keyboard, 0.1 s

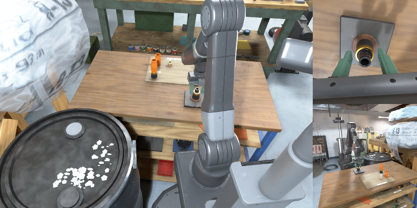R 214 807 828, 0 100 0, 99 0 10, 50. Base. Camera 1725, 0 74 67, 100 0 0

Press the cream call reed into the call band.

> r8 w1
